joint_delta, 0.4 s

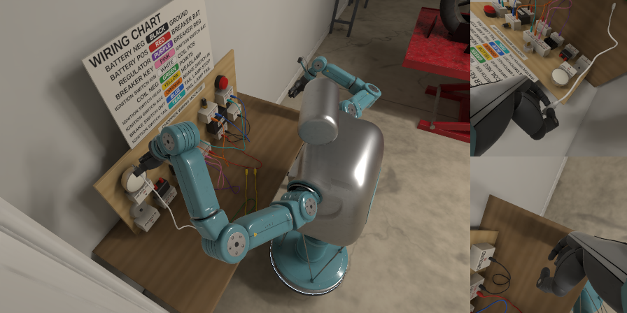R joints 146 116 -119 112 -82 84 -72, 393 -458 967, 44 80 -41, 9 -49 -87, 10, tips 17 29 107, 18 65 108, 7 43 74. L joints 151 60 -86 86 -97 99 112, 503 454 1333, 56 70 -44, -50 71 50, 0, tips 18 -35 106, 19 -56 107, 6 -45 63. Torso joints 238. Base. Camera 15 678 1927, 35 -52 -78, -87 -49 -6

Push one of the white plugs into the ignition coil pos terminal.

R500500500500500500500501t501499500i500500500m500500499 L495493498478482499557499t500492497i501507496m500500500
